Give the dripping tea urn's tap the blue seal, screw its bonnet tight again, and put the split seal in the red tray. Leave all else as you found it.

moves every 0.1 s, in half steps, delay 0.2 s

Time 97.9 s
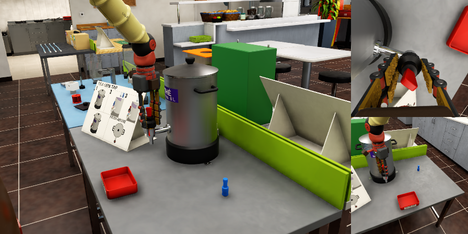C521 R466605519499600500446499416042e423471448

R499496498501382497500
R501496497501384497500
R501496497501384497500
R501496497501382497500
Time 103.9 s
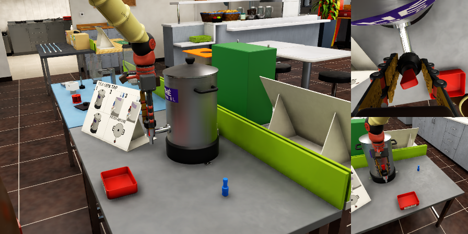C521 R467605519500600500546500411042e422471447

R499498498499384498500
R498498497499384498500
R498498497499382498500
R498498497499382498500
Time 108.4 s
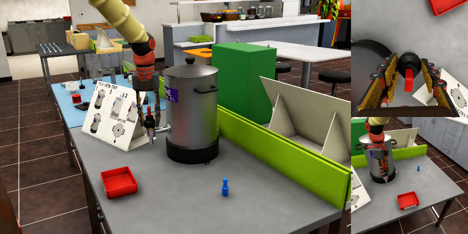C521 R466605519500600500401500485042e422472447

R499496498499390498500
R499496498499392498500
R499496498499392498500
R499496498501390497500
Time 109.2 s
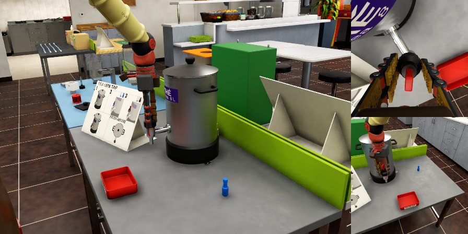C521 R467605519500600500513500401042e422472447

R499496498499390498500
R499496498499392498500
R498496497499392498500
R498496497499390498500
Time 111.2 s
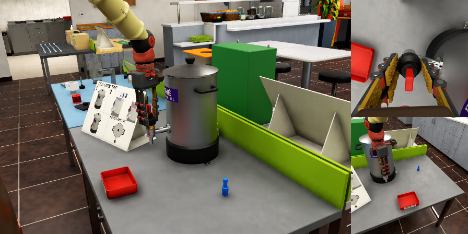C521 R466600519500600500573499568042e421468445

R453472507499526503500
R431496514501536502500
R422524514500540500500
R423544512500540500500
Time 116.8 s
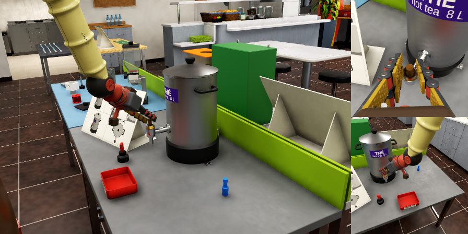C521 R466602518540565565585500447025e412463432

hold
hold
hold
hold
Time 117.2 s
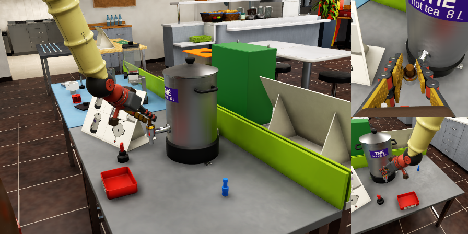C521 R466602518540565565585500447025e412463432

hold
hold
hold
hold
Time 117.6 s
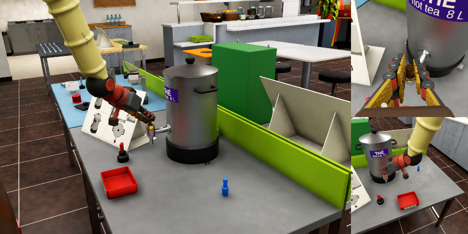C521 R466602518540565565585500447014e412463432

hold
R501494497
R501482497
R500466496
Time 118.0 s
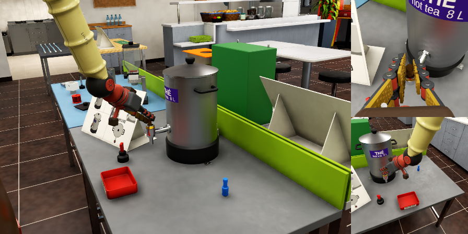C521 R466602518540565565585500447013e412463432

R498454497
R498450497
R499456498
R501464497
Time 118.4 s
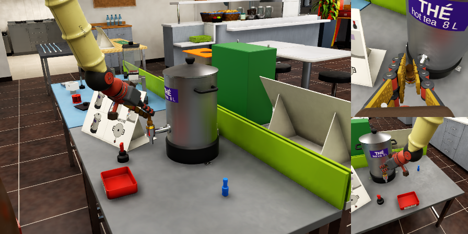C521 R466594518541564565585500447013e410458429

R502476499
hold
hold
R508498474502504499500
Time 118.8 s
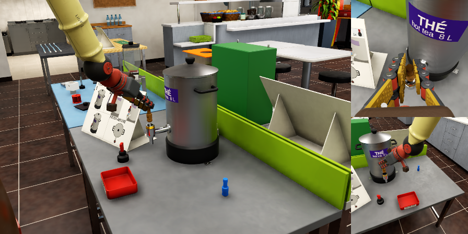C521 R466590518540565565585500447013e409455427

R518500449502508499500
R527514425501510502500
R535530415500512500500
R535554415500514500500
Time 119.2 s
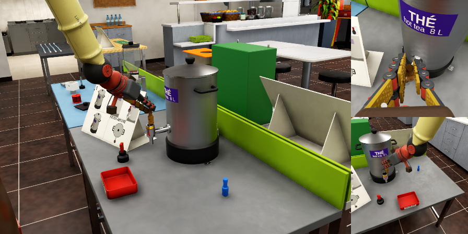C521 R469591510543564563583500444013e411454424

R534566425500514500500
R529576431500512500500
R527580437499510498500
R522586444499510498500
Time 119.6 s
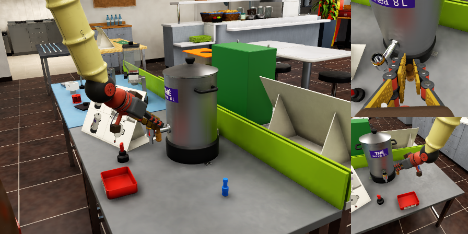C521 R476604494548564559577501437013e418462423

R520588453500508500500
R512586469500506500500
R506578482
R500556493
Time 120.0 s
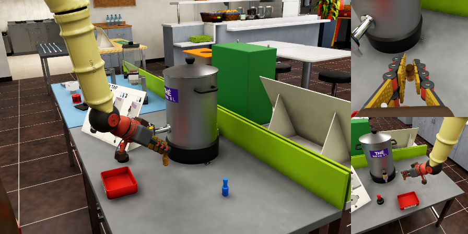C521 R480622485551564557574500433013e426476426

R498534497500500500521
R499512498
R498502497
hold
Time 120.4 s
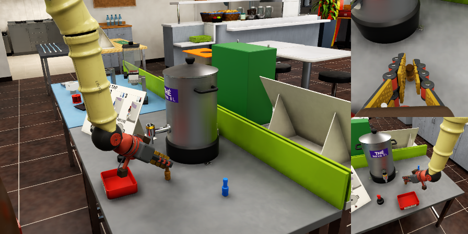C521 R480631485552564556573500432013e429484428

hold
hold
hold
hold
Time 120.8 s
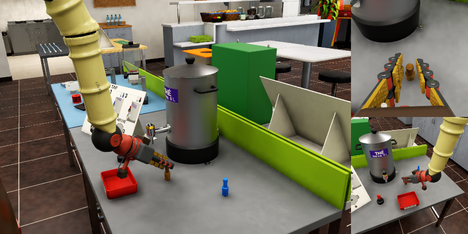C521 R480632484552565556573500432033e429485428

hold
hold
R493470492
R491444482
R508424460502506499500
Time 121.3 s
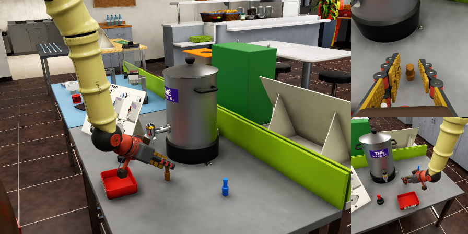C521 R480630484552565556574500432034e428483428

R534430437500512500500
R563442427500518500500
R583462424500520500500
R595488429500520500500
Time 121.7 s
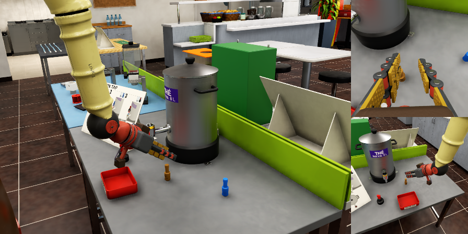C521 R486617474556564553569500427034e428471419

R600508433500520500500
R599522435500520500500
R594528439499520498500
R578524451499516498500
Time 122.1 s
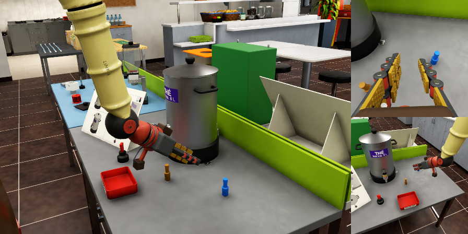C521 R505618461562565545558501419034e437473411

R555516464499512498500
R528506481
hold
hold
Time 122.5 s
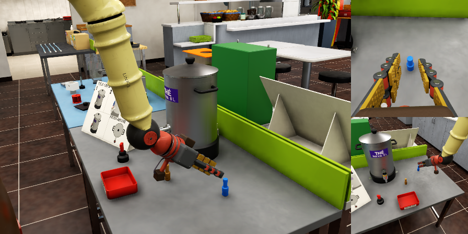C521 R518622453566564539551500414034e443478408

hold
hold
hold
R500498500
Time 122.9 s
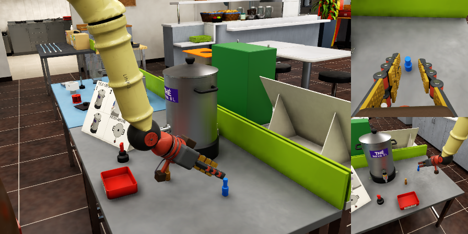C521 R518622453566564539551500414034e443478409

hold
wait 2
R510512508
R520528518500498500491
R526534524
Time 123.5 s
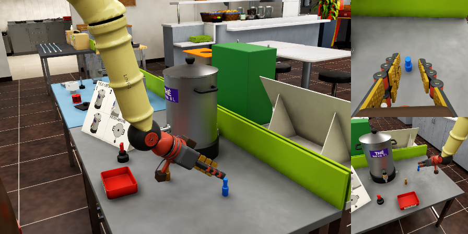C521 R518622454566564539551500414034e444479409

R526526519
R524520516
R518518510
R510510505
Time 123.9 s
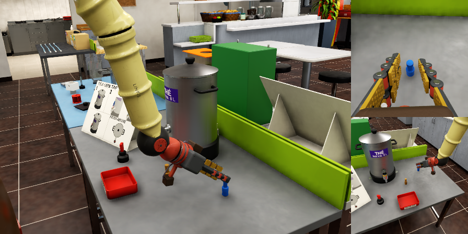C521 R524629458565565539552500414034e447487412

hold
R502494499
R499494498502500499475
hold
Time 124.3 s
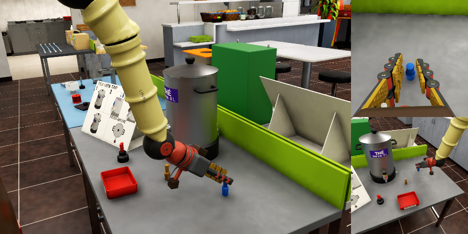C521 R526632460565564539552500415025e448489412

hold
hold
hold
hold
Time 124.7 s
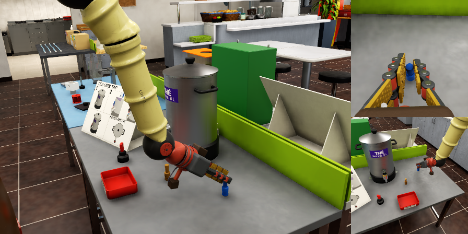C521 R526632460566564540552500414014e448489412

R499494498
R499476498
R499456498
R500446500
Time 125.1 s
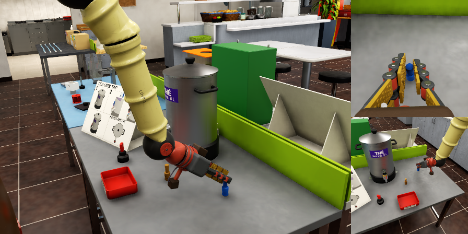C521 R526631460566564540552500414013e448488412

R499452498
R499470498
R499488498
hold
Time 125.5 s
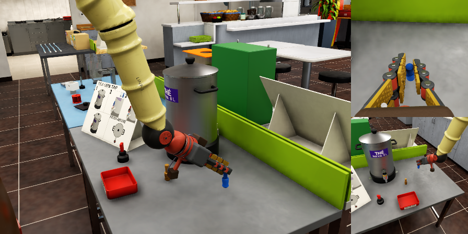C521 R526622460566564540552500414013e445481410

hold
R482484516500496500500
R463472532500494500500
R443458549500490500500
